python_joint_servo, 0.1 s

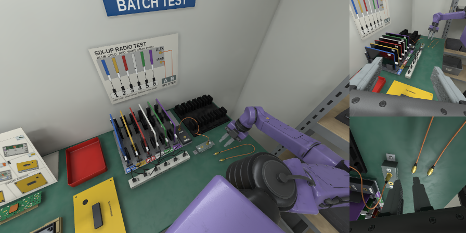R joints 108 136 59 112 70 88 38, 239 -525 894, 22 35 -91, -97 1 -23, 22. L joints 149 108 40 127 -14 -76 128, 383 217 1186, 13 -95 -29, -98 -8 -18, 94. Torso joints 819. Base. Head -42 47. Camera 109 -54 1534, 51 -46 -73, -67 -74 0
right.servo_j([1.878, 2.369, 1.032, 1.948, 1.227, 1.528, 0.655])
right.gripper.move(0.022)
left.servo_j([2.600, 1.884, 0.707, 2.222, -0.246, -1.333, 2.235])
left.gripper.move(0.094)
torso.move(0.819)
base.move(0.000, 0.000, 0.000)
head.move(-0.738, 0.819)

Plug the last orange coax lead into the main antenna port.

right.servo_j([1.911, 2.341, 0.964, 1.923, 1.166, 1.546, 1.019])
